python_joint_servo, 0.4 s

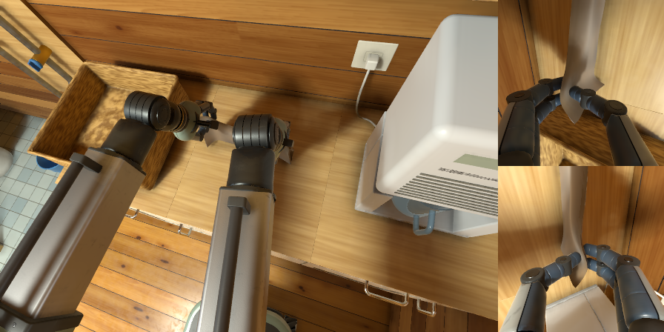R joints -11 87 209 -6 -64 14, 768 -52 129, 41 -1 -91, 91 -1 41, 2, tips 0 -8 142, 12 10 145, -12 11 146. L joints -2 87 201 0 -63 1, 771 149 130, 41 -1 -91, -91 2 -41, 1, tips 0 -7 140, 12 -26 146, -12 -25 145. Torso joints 672. Camera 494 -148 705, 31 24 -92, 29 -94 -15
right.servo_j([-0.194, 1.524, 0.209, -0.101, -1.109, 0.236])
right.gripper.move(0.002)
right.move_thumb(0.000, -0.008, 0.142)
right.move_index(0.012, 0.010, 0.145)
right.move_middle(-0.012, 0.011, 0.146)
left.servo_j([-0.030, 1.524, 0.201, -0.002, -1.098, 0.012])
left.gripper.move(0.001)
left.move_thumb(0.000, -0.007, 0.140)
left.move_index(0.012, -0.026, 0.146)
left.move_middle(-0.012, -0.025, 0.145)
torso.move(0.672)

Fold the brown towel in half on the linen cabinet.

right.servo_j([-0.195, 1.507, 0.203, -0.156, -0.901, 0.264])
right.gripper.move(0.000)
right.move_thumb(0.000, 0.006, 0.135)
right.move_index(0.012, -0.005, 0.139)
right.move_middle(-0.012, -0.005, 0.139)
left.servo_j([-0.030, 1.507, 0.195, -0.008, -0.889, 0.013])
left.gripper.move(0.000)
left.move_thumb(0.000, -0.018, 0.133)
left.move_index(0.012, -0.013, 0.142)
left.move_middle(-0.012, -0.011, 0.141)
